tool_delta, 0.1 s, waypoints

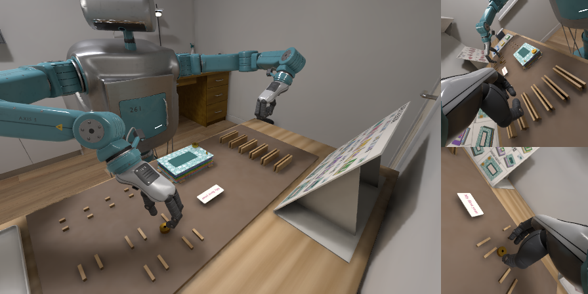R -117 368 306, 0 100 0, 90 0 -44, 36, tips 15 22 124, 24 72 125, 6 72 125. L 171 288 685, 0 100 0, 70 0 72, 2, tips 18 -35 106, 18 -59 108, 6 -44 74. Base. Camera 1230, 2 52 86, 100 -4 0

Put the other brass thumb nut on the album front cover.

R500500526500500501501t500499500i500500500m500500500 L499500500500500501499t500500500i500500500m499500500 B500500500
